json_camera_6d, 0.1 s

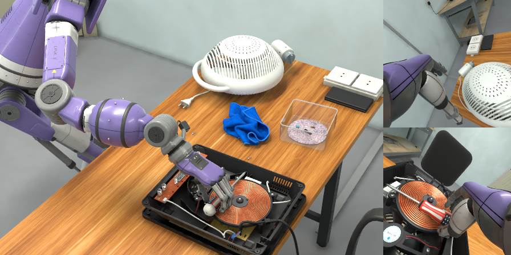R 60 179 1433, 21 85 47, 80 13 -58, 47, tips 15 17 124, 21 79 125, 4 80 125, -12 82 122. L 107 -448 1862, 4 78 62, -98 14 -12, 96, tips 15 12 123, 21 -106 124, 4 -106 125, -13 -107 122. Camera 1115, -4 -78 -62
{"right": {"position": [0.060, 0.179, 1.433], "rotation": [0.558, -0.504, 0.659, 0.802, 0.125, -0.584], "gripper": 0.047, "thumb": [0.015, 0.017, 0.124], "index": [0.021, 0.079, 0.125], "middle": [0.004, 0.080, 0.125], "ring": [-0.012, 0.082, 0.122]}, "left": {"position": [0.107, -0.448, 1.862], "rotation": [0.186, 0.608, -0.772, -0.982, 0.144, -0.124], "gripper": 0.096, "thumb": [0.015, 0.012, 0.123], "index": [0.021, -0.106, 0.124], "middle": [0.004, -0.106, 0.125], "ring": [-0.013, -0.107, 0.122]}}

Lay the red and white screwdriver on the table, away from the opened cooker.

{"right": {"position": [0.060, 0.180, 1.433], "rotation": [0.551, -0.507, 0.663, 0.807, 0.120, -0.578], "gripper": 0.054, "thumb": [0.015, 0.012, 0.124], "index": [0.021, 0.081, 0.126], "middle": [0.004, 0.082, 0.125], "ring": [-0.012, 0.082, 0.122]}, "left": {"position": [0.107, -0.448, 1.862], "rotation": [0.187, 0.608, -0.772, -0.982, 0.144, -0.124], "gripper": 0.096, "thumb": [0.015, 0.012, 0.123], "index": [0.021, -0.106, 0.124], "middle": [0.004, -0.106, 0.125], "ring": [-0.013, -0.107, 0.122]}}
